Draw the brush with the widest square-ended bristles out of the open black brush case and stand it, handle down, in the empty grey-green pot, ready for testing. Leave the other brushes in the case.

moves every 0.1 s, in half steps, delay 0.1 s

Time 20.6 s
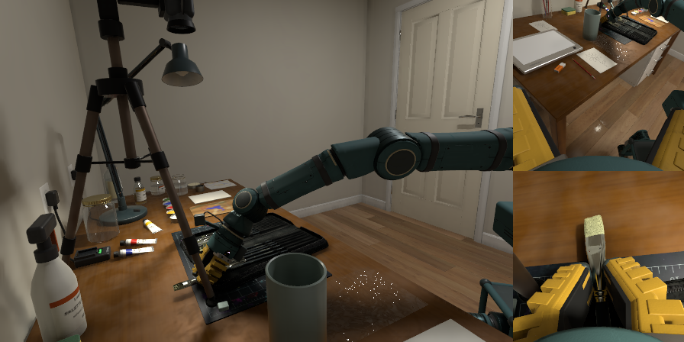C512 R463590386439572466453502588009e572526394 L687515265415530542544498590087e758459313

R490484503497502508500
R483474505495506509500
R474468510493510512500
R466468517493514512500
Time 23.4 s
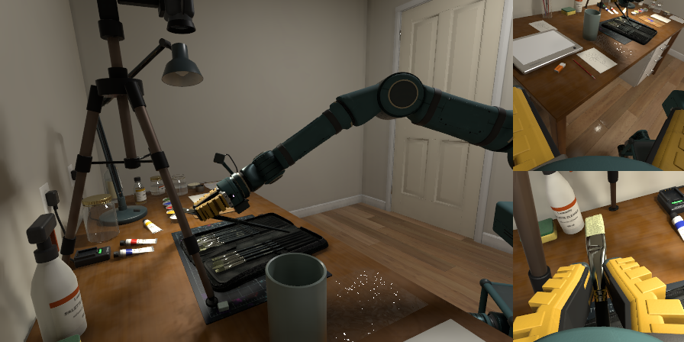C512 R465553398415541467465504594009e580496409 L687514265415530542544498590087e758459313

R567440492491480508500
R553442468490480510500
R539444447487480510500
R526444429484478510500
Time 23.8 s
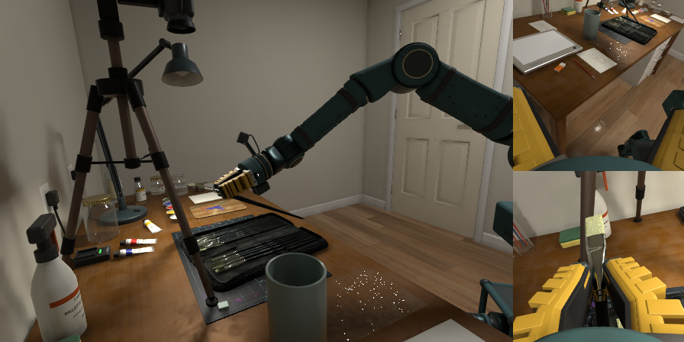C512 R479541395418532453453507588009e589481412 L687515265415530542544498590087e758459312

R520444417486478512500
R520446414486480512500
R519444415484480510500
R520444414483480512500
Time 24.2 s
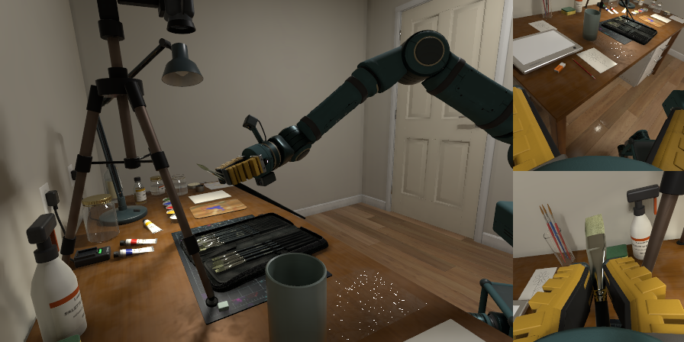C512 R483528377424520438439512579009e593476410 L687515265415530542544498590087e758459312

R519444415484480513500
R519444415486480512500
R518444412486480512500
R517446417484480510500
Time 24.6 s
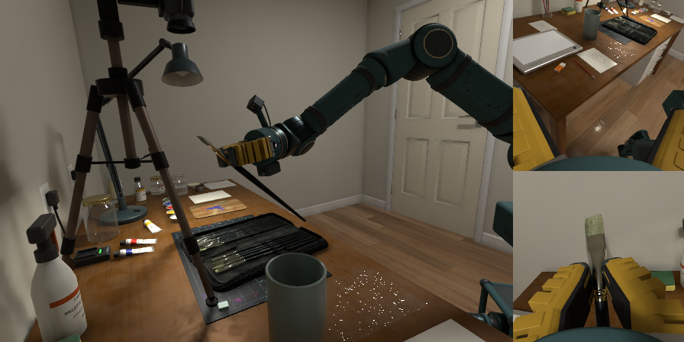C512 R488516359433506426427514567009e594473407 L687515265415530542544498590087e758459312

R520446414484480510500
R519446415486480512500
R519448415484480513500
R515454420482482514500
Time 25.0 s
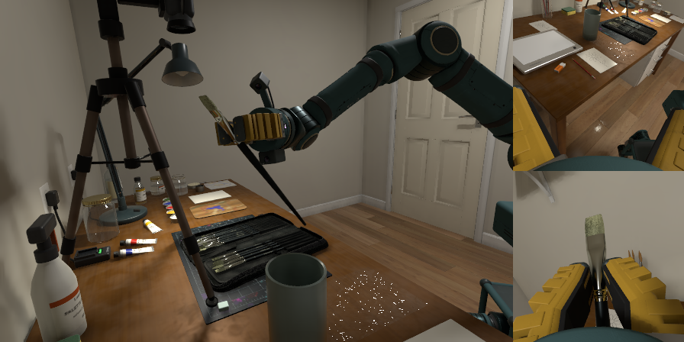C512 R492504340445492417417515554009e593474403 L687515265415530542544498590087e758459312

R513464426480484512500
R511476435480484512500
R507484447481488511500
R503492464487492507500
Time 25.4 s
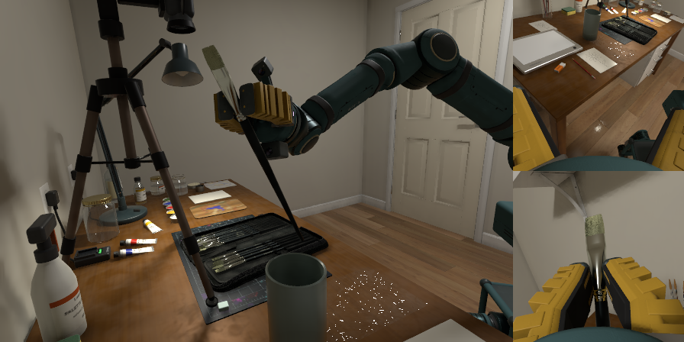C512 R495497325457475413410514541009e589478398 L687515265415530542544498590087e758459312

R502496478492496504500
R502500491496498502500
hold
R500500500
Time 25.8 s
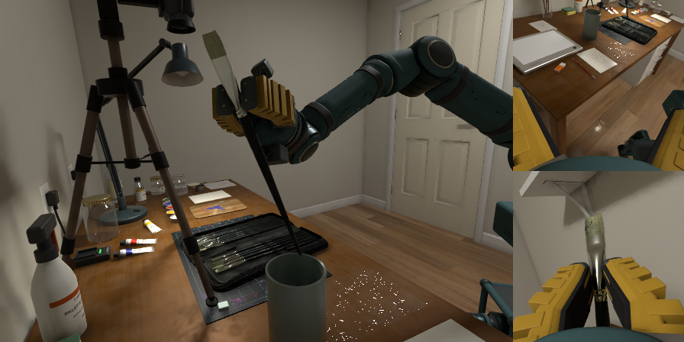C512 R495497321460469414408513538009e586482396 L687515265415530542544498590087e758459312

hold
R500502500
R503514502499500502500
R505532507
R507552511498500503500
R510568513496500502500
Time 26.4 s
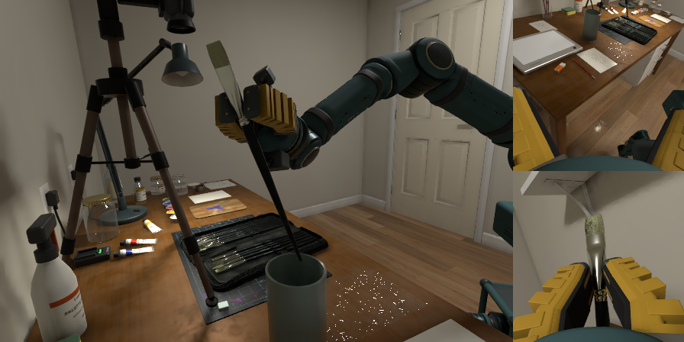C512 R496500321460468414408513538009e586483396 L687515265415530542544498590087e758459312

R512576517496500502500
R514572518
R515572520498498503500
R515572520498500503500
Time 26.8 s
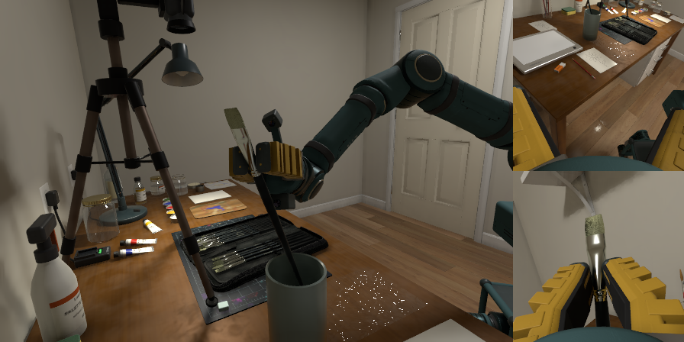C512 R498515325461466415408512537009e583489398 L687515265415530542544498590087e758459312

R514570518498500503500
R512564517
R508550512497500500500
R505538507
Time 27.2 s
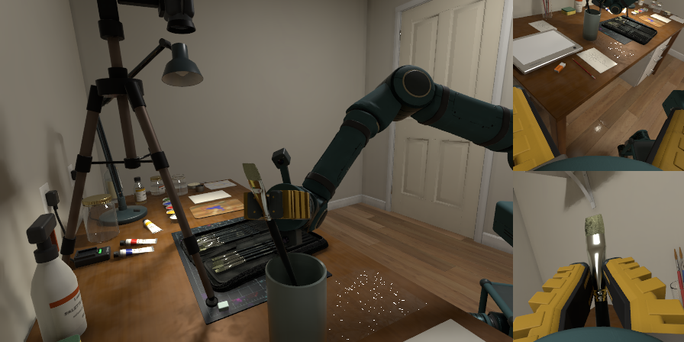C512 R501530329462463415408511537009e579496400 L687515265415530542544498590087e758459312

R503526502
R502516501
hold
R500502500
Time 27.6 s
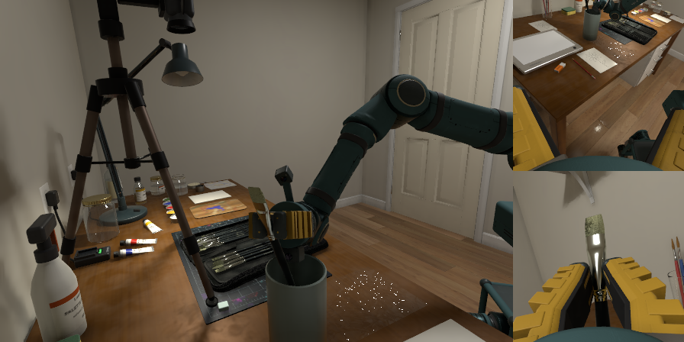C512 R502536330461463416408512537009e578499401 L687515265415530542544498590087e758459312

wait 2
R500500500500500500540
R500500500500500500540
R500500500500500500540
R500500500500500500540
R500500500500500500539
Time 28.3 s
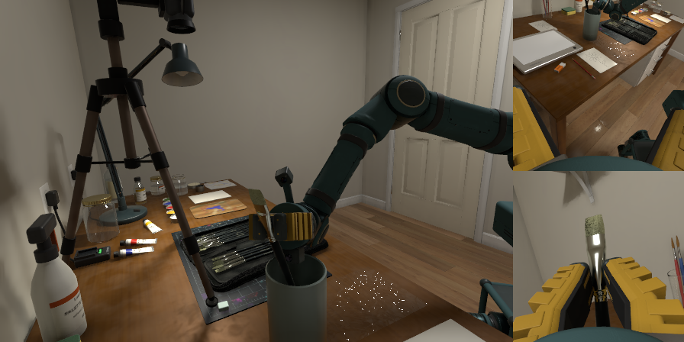C512 R502537330462463416408512537015e578500401 L687515265415530542544498590087e758459312

hold
hold
hold
R500494500
R502486501
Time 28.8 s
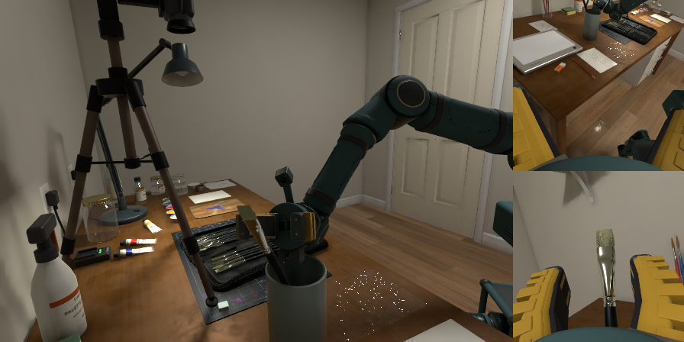C512 R502537330462463416408512537052e578500401 L687515265415530542544498590087e758459312

R505474509
R511462524
R520454546
R531456568
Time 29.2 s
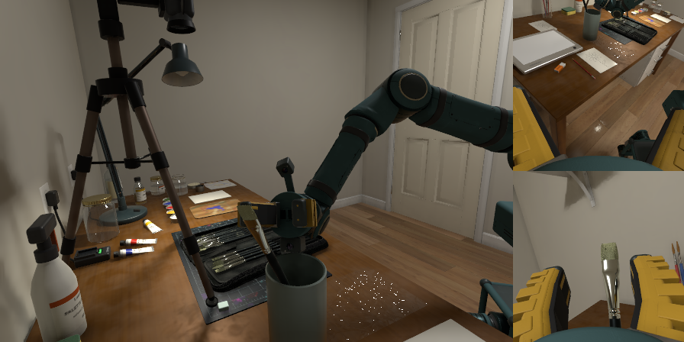C512 R503531332461463416408512537052e580495402 L686515265415530542544498590087e758459312

R538464578
R540468585
R535474579
R527480560
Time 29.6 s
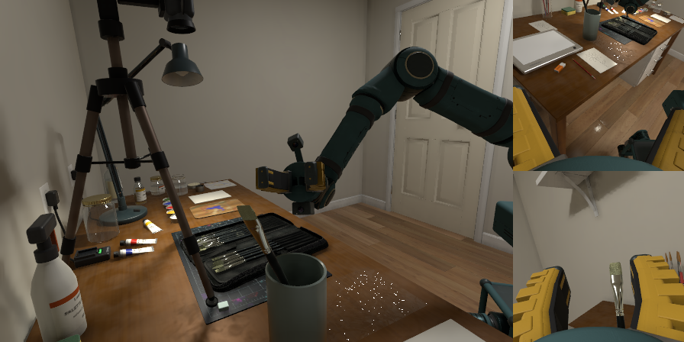C512 R511523348461463416408512537052e587483410 L687515265415530542544498590087e758459312

R515490535
R507496513
hold
R500500500
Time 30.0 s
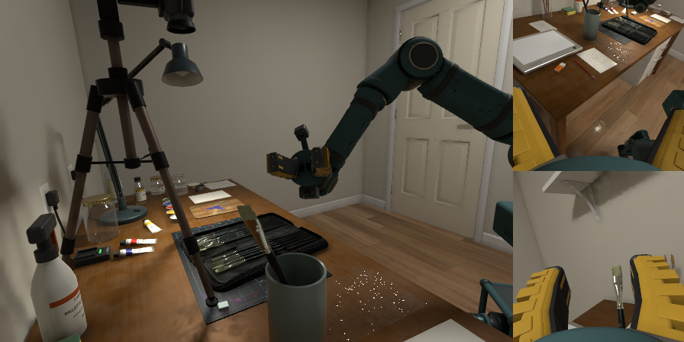C512 R515520357461463416408512537052e591478413 L687515265415530542544498590087e758459312

hold
hold
hold
hold
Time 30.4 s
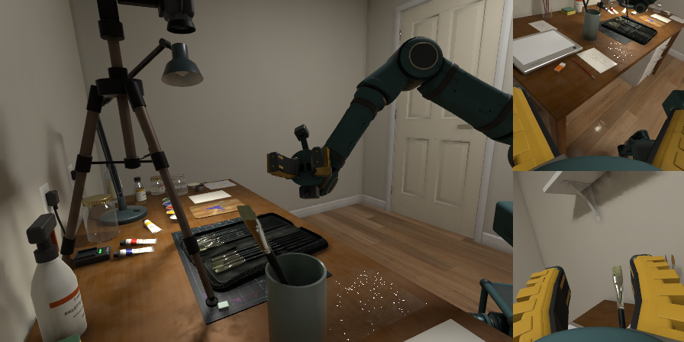C512 R515520357462463416408512537052e591478413 L687515265415530542544498590087e758459312

hold
hold
hold
hold
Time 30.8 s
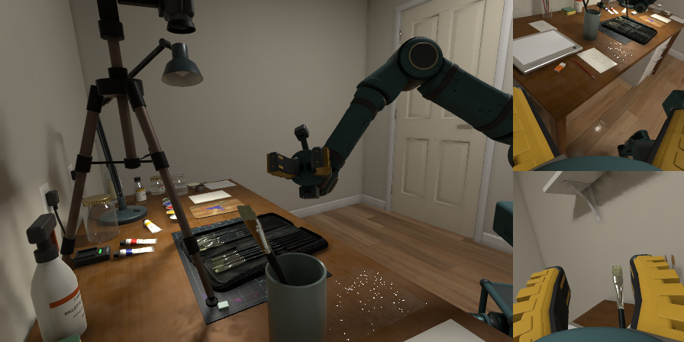C512 R515520357462463416408512537052e591478413 L687515265415530542544498590087e758459312

done
